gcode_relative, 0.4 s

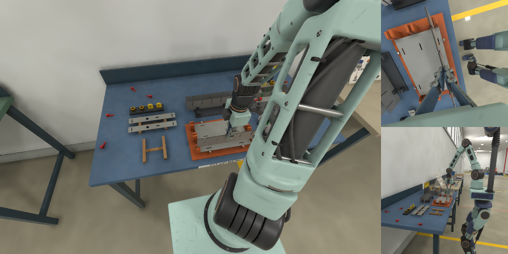R 351 -129 123, -1 0 -100, -100 1 1, 3. Base. Camera -8 120 729, 58 -12 -81, -20 -98 0

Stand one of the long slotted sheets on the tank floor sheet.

G91 G1 X-0.9 Y0.2 Z-25.2 A0.2 B1.0 C0.0 S0.0
